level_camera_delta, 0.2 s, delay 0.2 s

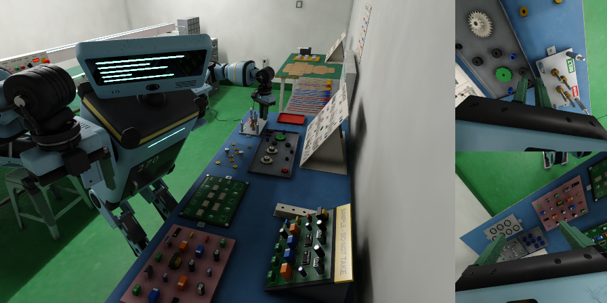R -280 337 406, 0 100 0, 58 0 81, 110. L 166 567 1302, 0 100 0, -59 0 81, 16. Base. Camera 682, -1 51 86, 100 2 0

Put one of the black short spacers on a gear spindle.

R500500500 L536500446500533500502 B500500500
